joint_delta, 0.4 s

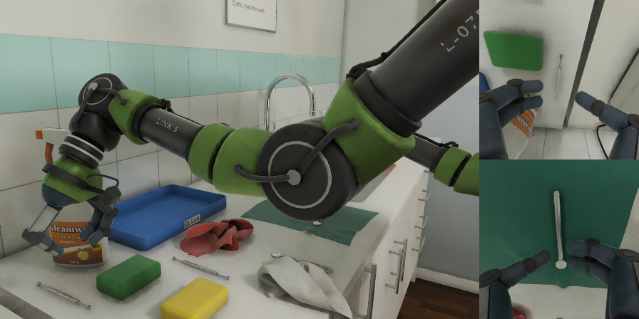R joints 12 -4 112 11 -68 164, 503 -292 34, 3 0 -100, -100 -5 -3, 18, tips 0 -18 130, 12 17 131, -12 17 131. L joints -1 35 69 -40 -97 -91, 700 280 101, 14 0 -99, -5 100 -1, 40, tips 0 29 129, 12 -28 131, -12 -28 131. Torso joints 729. Base. Camera 184 599 381, 53 -81 -24, -84 -55 1

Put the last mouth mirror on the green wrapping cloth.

R464496522589442367501t500500500i500500500m500500500 L500500500500500500499t500500500i500500500m500500500 B500500500
